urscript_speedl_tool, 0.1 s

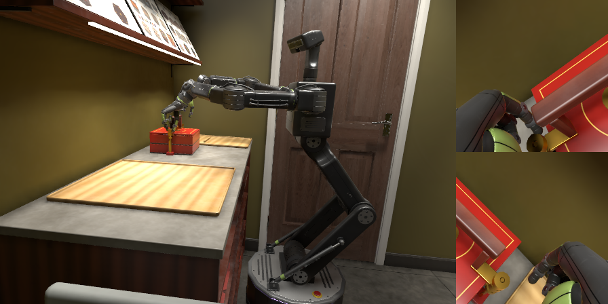R -240 163 1667, 0 100 0, -99 0 -10, 22, tips 15 21 124, 16 73 125, 6 43 74, -10 40 66, -21 39 59. L -271 202 1392, 0 100 0, 100 0 -5, 7, tips 7 -31 125, 24 -63 125, 7 -44 70, -9 -39 63, -21 -39 56. Base. Camera 1196, 1 22 98, 100 -4 0

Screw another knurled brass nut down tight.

speedl(in_tool([0.000, 0.000, 0.000, 0.00, 0.00, 0.00]), a=5) # right
rq_move(195) # right
set_thumb([0.000, 0.000, 0.000]) # right
set_index([0.000, 0.000, 0.000]) # right
set_middle([0.000, 0.000, 0.000]) # right
set_ring([0.000, 0.000, 0.000]) # right
set_little([0.000, 0.000, 0.000]) # right
speedl(in_tool([0.000, 0.000, 0.000, 0.00, 0.00, 0.00]), a=5) # left
rq_move(255) # left
set_thumb([-0.003, -0.017, 0.001]) # left
set_index([0.000, 0.000, 0.000]) # left
set_middle([0.000, 0.000, 0.000]) # left
set_ring([0.000, 0.000, 0.000]) # left
set_little([0.000, 0.000, 0.000]) # left
set_base([0.000, 0.000, 0.00])
